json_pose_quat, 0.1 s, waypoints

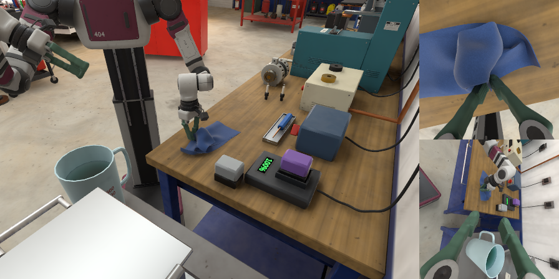R 408 -63 1207, -1 77 -63, 68 47 56, 40. L 366 248 905, 7 4 -100, 69 -73 2, 3. Camera 1132 157 1453, -79 16 -59, 20 98 0
{"right": {"position": [0.408, -0.063, 1.207], "rotation": [0.162, -0.328, -0.842, -0.397], "gripper": 0.040}, "left": {"position": [0.366, 0.248, 0.905], "rotation": [0.005, -0.928, -0.370, -0.041], "gripper": 0.003}}

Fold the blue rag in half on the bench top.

{"right": {"position": [0.407, -0.064, 1.208]}, "left": {"position": [0.367, 0.243, 0.915], "rotation": [-0.012, -0.905, -0.424, -0.028], "gripper": 0.005}}
